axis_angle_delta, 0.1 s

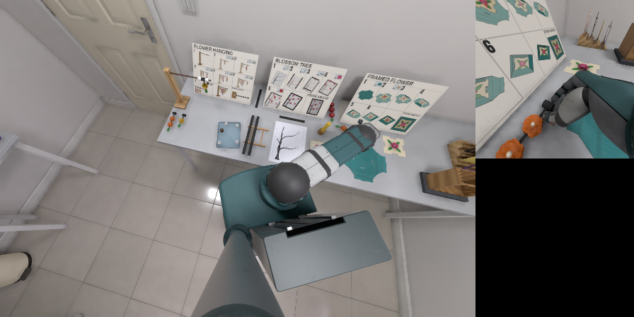R 332 -723 15, 57 -21 -79, -36 -93 -1, 16, tips 15 25 124, 15 69 125, 6 44 74. Base. Camera -5 160 915, 35 -8 -93, -22 -97 0

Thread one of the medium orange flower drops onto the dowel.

position: 0.1 0.1 0.1; gripper: 1.0; thumb: 0.0 0.4 0.0; index: 0.0 -0.5 0.0; middle: 0.0 0.0 0.0
base: 0.0 0.0 0.0
